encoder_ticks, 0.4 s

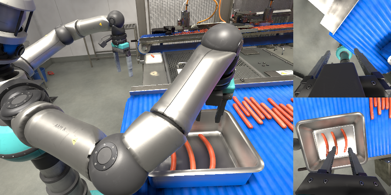R joints 99 84 -73 86 -84 104 -27, 366 -460 192, 22 12 -97, 51 -86 1, 40. L joints 108 16 -89 78 -74 99 -116, 435 6 185, 0 0 -100, 0 -100 0, 80. Torso joints 278. Camera 5 -622 510, 56 63 -54, 71 -70 -8
3180,3003,1223,3021,1089,3230,1740,40,3274,2227,1037,2938,1202,3177,727,80,278

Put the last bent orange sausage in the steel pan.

3224,2980,1228,3021,1088,3304,1770,40,3272,2228,1037,2940,1201,3175,728,80,279
